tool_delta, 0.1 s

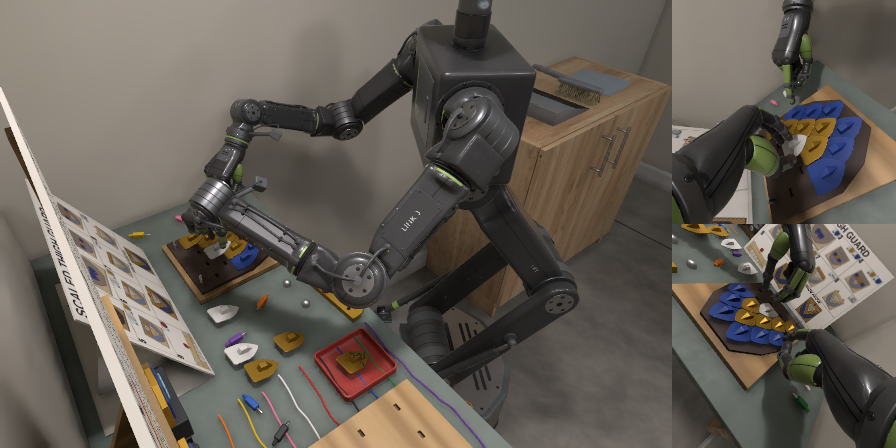R -276 701 973, -5 99 -9, -49 -10 -86, 0, tips 33 78 94, 29 110 121, 5 40 64, -10 37 59, -22 38 55. L -269 678 801, 2 99 11, 58 8 -81, 22, tips 15 -29 125, 24 -65 126, 6 -66 126, -10 -40 60, -21 -39 55. Base. Camera 753, -1 63 78, 100 2 0

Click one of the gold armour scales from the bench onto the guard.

R501500500500500500500t500500500i500499500m500500500r500500500l500500500 L504545491499494498499t501500500i500499500m500501500r500500502l500499503 B500500500
